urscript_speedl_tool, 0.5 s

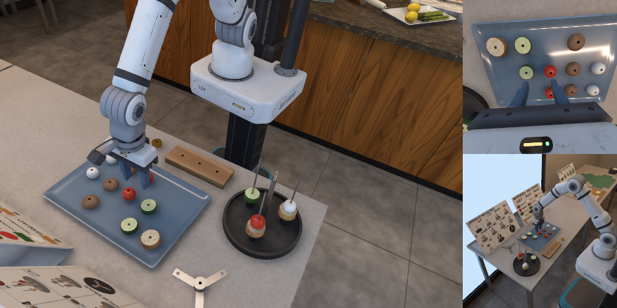R -174 616 518, 1 100 0, -88 1 48, 46. Base. Camera 708, 7 70 71, 99 -10 0

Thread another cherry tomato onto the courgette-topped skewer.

speedl(in_tool([0.012, 0.047, 0.112, 0.00, 0.00, 0.00]), a=5)
rq_move(149)
set_base([0.000, 0.000, 0.000])
